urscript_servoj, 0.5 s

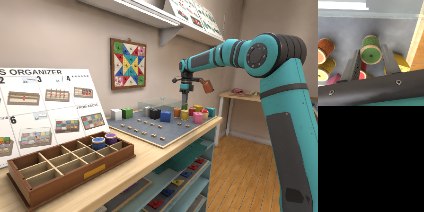R joints 57 20 77 0 82 129, 494 -674 927, 0 0 -100, -11 -99 0, 38. Camera 365 355 1136, 27 -94 -22, -96 -28 4
servoj([0.9992, 0.3530, 1.3500, -0.0023, 1.4359, 2.2572])
rq_move(168)

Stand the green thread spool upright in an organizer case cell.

servoj([0.9241, 0.2644, 1.3837, -0.0017, 1.4870, 2.2612])
rq_move(179)
